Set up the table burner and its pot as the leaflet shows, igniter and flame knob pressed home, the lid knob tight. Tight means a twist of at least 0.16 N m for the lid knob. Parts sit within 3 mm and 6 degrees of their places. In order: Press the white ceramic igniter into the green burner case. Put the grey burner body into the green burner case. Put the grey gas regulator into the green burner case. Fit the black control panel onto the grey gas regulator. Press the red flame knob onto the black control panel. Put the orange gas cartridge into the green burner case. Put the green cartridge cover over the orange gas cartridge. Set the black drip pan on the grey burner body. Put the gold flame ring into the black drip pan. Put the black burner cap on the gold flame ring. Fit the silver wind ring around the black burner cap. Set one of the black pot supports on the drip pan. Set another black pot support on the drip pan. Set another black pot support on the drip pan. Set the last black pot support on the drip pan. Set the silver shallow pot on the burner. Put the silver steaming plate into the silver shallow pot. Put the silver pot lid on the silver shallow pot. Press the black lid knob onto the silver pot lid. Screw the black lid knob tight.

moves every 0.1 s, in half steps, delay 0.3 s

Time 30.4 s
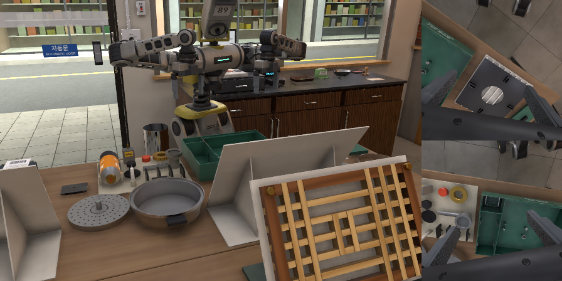C522 R478582579500600500578500563110e410545598 L559586613500600500578500563110e602551668

hold
E490499
E465497
E432495
E406493
E395493
E406493
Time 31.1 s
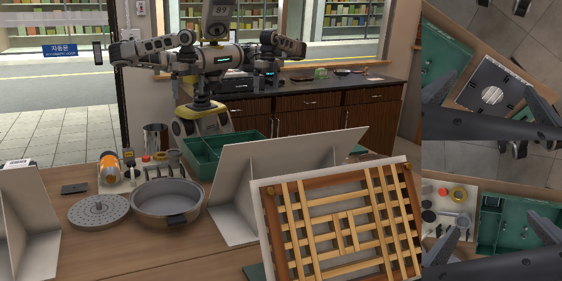C522 R478582579500600500578500563110e410545598 L559586613500600500578500563110e602551668

E434495
hold
hold
hold
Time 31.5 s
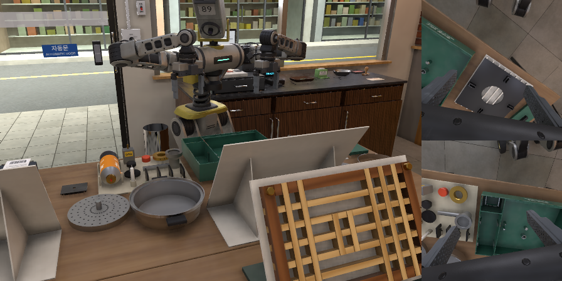C522 R478582579500600500578500563110e410545598 L559586613500600500578500563110e602551668

hold
hold
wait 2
B500500497
B500500490
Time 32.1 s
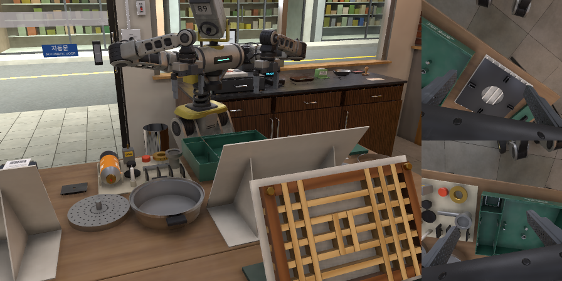C522 R478582579500600500578500563110e410545598 L559586613500600500578500563110e602551668

B500500480
B500500470
R498500501 B500500462
L497500499 B500500454
B500500446
